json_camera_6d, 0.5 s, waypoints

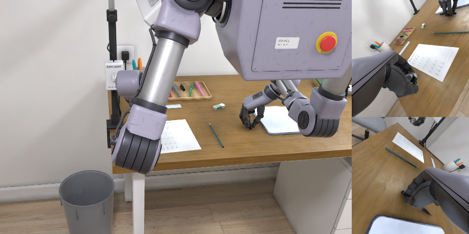R 289 28 1433, -5 84 54, -100 -7 1, 5, tips 15 36 125, 21 57 125, 5 56 125, -12 43 56, -28 40 51. L -103 25 1242, -6 87 50, -25 47 -85, 31, tips 15 -22 124, 22 -66 125, 5 -70 125, -12 -41 61, -27 -39 55. Base. Camera 1479, 5 -87 -50
{"right": {"position": [0.289, 0.028, 1.433], "rotation": [-0.047, 0.537, -0.842, -0.998, -0.065, 0.014], "gripper": 0.005, "thumb": [0.015, 0.036, 0.125], "index": [0.021, 0.057, 0.125], "middle": [0.005, 0.056, 0.125], "ring": [-0.012, 0.043, 0.056], "little": [-0.028, 0.040, 0.051]}, "left": {"position": [-0.103, 0.025, 1.242], "rotation": [0.966, 0.173, -0.192, -0.253, 0.470, -0.845], "gripper": 0.031, "thumb": [0.015, -0.022, 0.124], "index": [0.022, -0.066, 0.125], "middle": [0.005, -0.070, 0.125], "ring": [-0.012, -0.041, 0.061], "little": [-0.027, -0.039, 0.055]}, "base": [0.000, 0.000, 0.000]}

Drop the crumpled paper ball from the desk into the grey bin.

{"right": {"position": [0.289, 0.029, 1.433], "rotation": [-0.047, 0.538, -0.842, -0.998, -0.065, 0.014], "gripper": 0.007, "thumb": [0.015, 0.035, 0.125], "index": [0.021, 0.057, 0.125], "middle": [0.005, 0.057, 0.125], "ring": [-0.012, 0.042, 0.057], "little": [-0.027, 0.040, 0.051]}, "left": {"position": [-0.103, 0.025, 1.242], "rotation": [0.966, 0.174, -0.192, -0.253, 0.470, -0.846], "gripper": 0.016, "thumb": [0.015, -0.026, 0.124], "index": [0.022, -0.064, 0.125], "middle": [0.005, -0.069, 0.125], "ring": [-0.011, -0.041, 0.061], "little": [-0.027, -0.039, 0.055]}, "base": [0.000, 0.000, 0.000]}
